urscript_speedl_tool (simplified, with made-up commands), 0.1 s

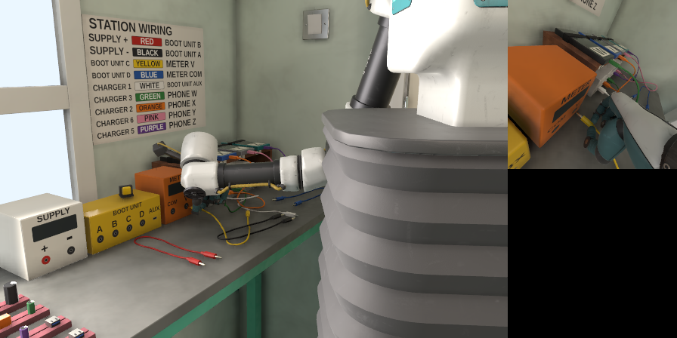R -131 342 992, -19 97 16, 31 -9 94, 0, tips 18 35 106, 19 56 108, 7 45 65, -10 42 58, -21 41 53. Base. Camera 361, 0 23 97, 100 0 0

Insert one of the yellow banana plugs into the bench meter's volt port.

speedl(in_tool([0.012, 0.004, -0.001, 0.00, 0.00, 0.00]), a=5)
rq_move(255)
set_thumb([0.000, 0.000, 0.000])
set_index([0.000, 0.000, 0.000])
set_middle([0.000, 0.000, 0.000])
set_ring([0.000, 0.000, 0.000])
set_little([0.000, 0.000, 0.000])
set_base([0.000, 0.000, 0.00])
